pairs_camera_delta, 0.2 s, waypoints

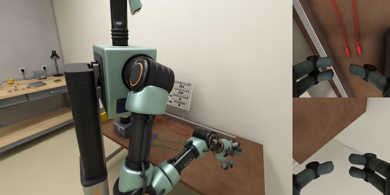R 399 273 633, 75 50 43, 48 -86 17, 23, tips 0 -20 129, 12 19 131, -12 20 131. L 115 108 1313, 27 74 62, -85 49 -21, 22, tips 0 20 130, 12 -19 131, -12 -19 130. Base. Camera 717, 2 -93 -38

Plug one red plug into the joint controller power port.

R: position x=+0 y=+1 z=-1 rotation rx=+0.5 ry=-0.1 rz=+0.3 grip=+1 thumb thumb_x=+0 thumb_y=+0 thumb_z=+0 index index_x=+0 index_y=+0 index_z=+0 middle middle_x=+0 middle_y=+0 middle_z=+0 | L: position x=-16 y=+32 z=+41 rotation rx=-17.3 ry=-19.6 rz=+5.5 grip=+1 thumb thumb_x=+0 thumb_y=+0 thumb_z=+0 index index_x=+0 index_y=-2 index_z=+0 middle middle_x=+0 middle_y=+0 middle_z=+0 | base forward=+0 left=+0 turn_left=-0.1
